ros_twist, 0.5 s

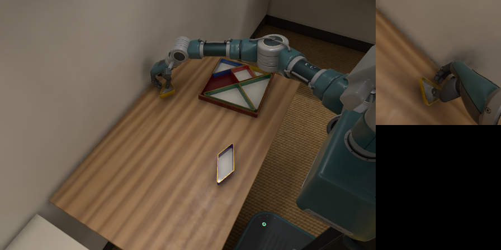R 753 -187 33, -7 -1 -100, 97 25 -7, 20, tips 15 29 124, 24 64 125, 6 64 126, -10 40 66, -21 39 59. Camera 167 436 908, 35 -47 -81, -83 -56 -3

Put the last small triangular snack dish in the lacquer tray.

twist: {linear: {x: 0.000, y: 0.000, z: -0.023}, angular: {x: -0.01, y: 0.01, z: 0.00}}
gripper: {position: 0.020}
thumb: {thumb_x: 0.000, thumb_y: 0.000, thumb_z: 0.000}
index: {index_x: 0.000, index_y: 0.000, index_z: 0.000}
middle: {middle_x: 0.000, middle_y: 0.000, middle_z: 0.000}
ring: {ring_x: 0.000, ring_y: 0.000, ring_z: 0.000}
little: {little_x: 0.000, little_y: 0.000, little_z: 0.000}
